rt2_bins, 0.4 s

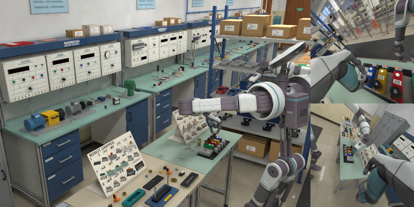R 597 -401 384, 0 0 -100, 17 99 0, 22, tips 24 29 133, 25 88 135, 9 54 92. L 554 67 113, 0 0 -100, 36 93 0, 3, tips 11 -40 152, 34 -72 155, 9 -55 88. Base. Camera -1104 1653 1169, 81 -49 -34, -52 -86 0

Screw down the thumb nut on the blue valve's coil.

0 128 128 128 128 128 128 208 128 128 128 128 128 128 128 128 128 128 128 128 128 128 128 255 119 139 130 135 118 132 128 128 128 128 128 128
